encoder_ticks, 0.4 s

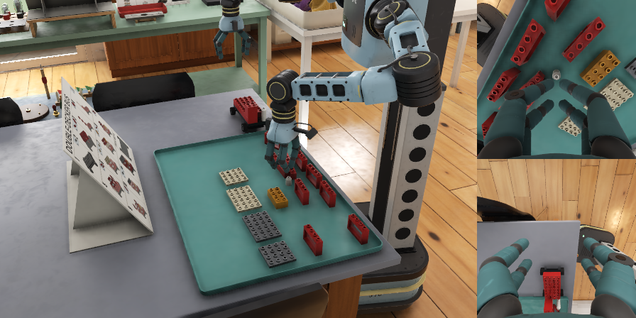R joints 64 60 -59 107 -100 101 30, 459 -281 921, 0 0 -100, -98 -21 0, 80, tips 19 -48 131, 19 48 131, -19 48 131, -19 -48 131. L joints 52 82 -68 120 -103 79 90, 380 343 824, 0 0 -100, 63 78 0, 7, tips 18 11 131, 19 -11 131, -19 -12 131, -19 12 131. Torso joints 655. Base. Camera 574 1417 1510, -6 -85 -52, -100 9 -3
2773,2736,1381,3266,914,3199,2387,80,19,-48,131,19,48,131,-19,48,131,-19,-48,131,2634,2980,1273,3412,876,2943,3067,7,18,11,131,19,-11,131,-19,-12,131,-19,12,131,655,0,0,2048

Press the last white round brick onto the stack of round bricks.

2769,2736,1379,3266,911,3194,2386,80,19,-48,131,19,49,131,-19,49,131,-19,-49,131,2649,2971,1230,3400,861,2919,3070,7,18,12,131,19,-11,131,-19,-11,131,-19,11,131,658,0,0,2048
